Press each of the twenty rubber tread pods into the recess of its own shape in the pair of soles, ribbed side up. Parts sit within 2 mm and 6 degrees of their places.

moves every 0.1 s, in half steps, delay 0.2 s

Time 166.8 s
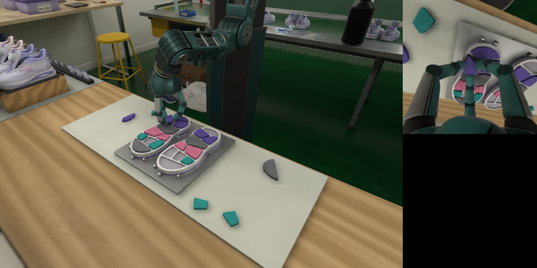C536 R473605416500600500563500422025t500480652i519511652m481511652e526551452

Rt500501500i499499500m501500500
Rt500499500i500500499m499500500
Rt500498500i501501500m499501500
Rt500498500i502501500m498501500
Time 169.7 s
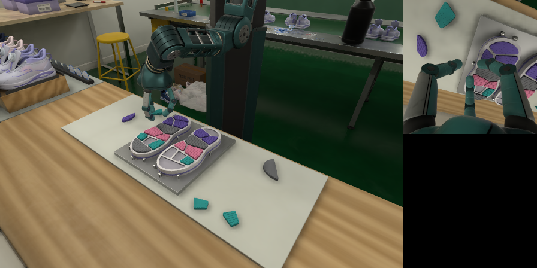C536 R462602418493600499562503422035t500474652i522513652m478513653e522550452

R392518559501492498500
R431534540499494502500
R469544520
R494534505
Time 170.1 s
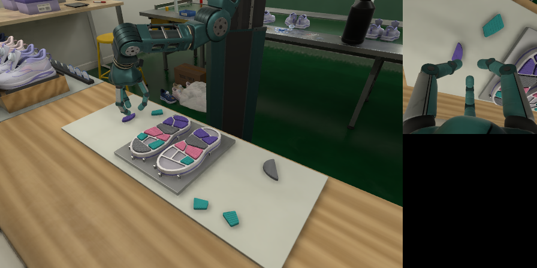C536 R439604431501600500566499425035t500474652i522513652m478513653e507544452

hold
R501502498
hold
R500502500
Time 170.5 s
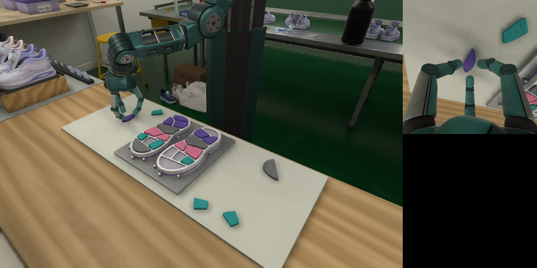C536 R435611433500600500567500426035t500474652i522513652m478513653e504542452

R500510500500498500500
R502520499
R502522501500498500500
R500516500
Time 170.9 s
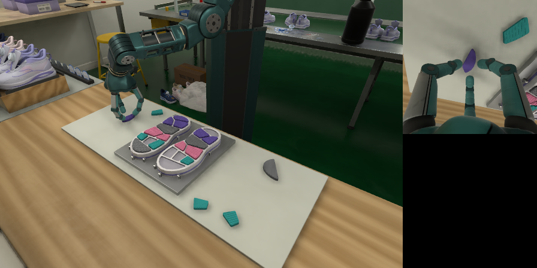C536 R435611433500600500567500426035t500474652i522513652m478513653e504542452

R498508499
hold
hold
Rt500503500i498499500m502499500
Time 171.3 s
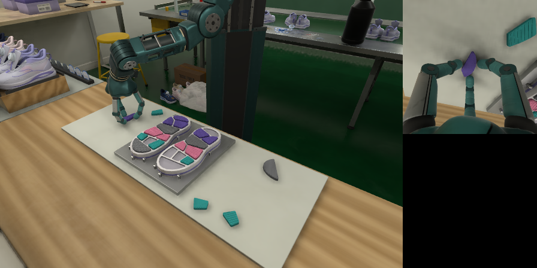C536 R435615433500600500568500427035t500474652i523513652m478513652e503542452

Rt500505500i496498500m504498500
Rt500505500
Rt500505500i496498500m504498500
Rt500500499i499499500m501500500
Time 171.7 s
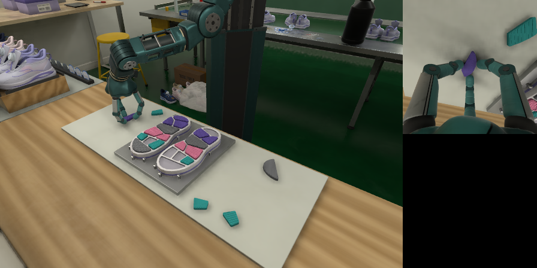C536 R435615433500600500568500427030t500477652i520512652m480512652e503542452

Rt500503498i496498498m504498498
Rt500506497i493496496m507496496
R500498500i494496497m507496497
R500472500
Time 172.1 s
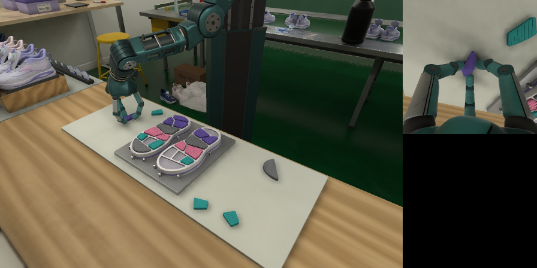C536 R435615433500600500568500427027t500478652i519511652m481511652e503542452

R505446497500498500500m505497498
R536436484500484500500
R572446470500468500500
R603468456500454500500
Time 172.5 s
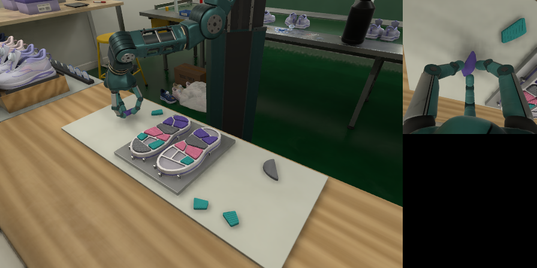C536 R436608433500600500569500428026t500479652i518511652m482511652e505543452

R618488448501444498500
R623500446501438498500
R621500447500438500500
R620502449500436500500
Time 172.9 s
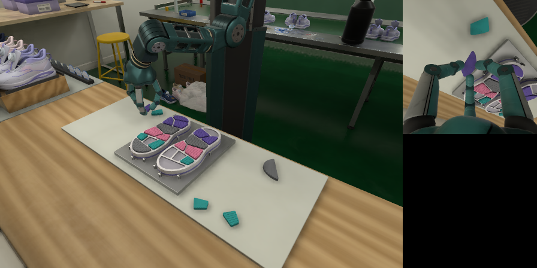C536 R457602423500600500589500455026t500479652i518511652m482511652e521551457

R620502449501434498500
R621502447501432498500
R617500446499430498500
R612502449499432498500
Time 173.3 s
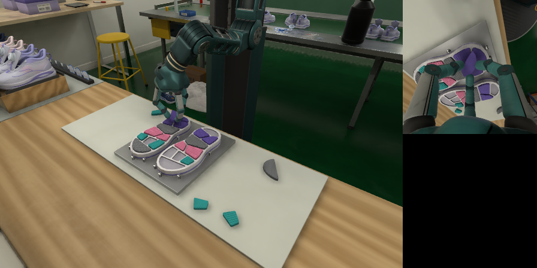C536 R482602413499600501600501499026t500479652i518511652m482511652e536556464

R602502454499436498500
R580508464499450498500i496496498m505496498
R556512473499464498500i496496498m505496498
R530510484499480498500i496496498m505496498
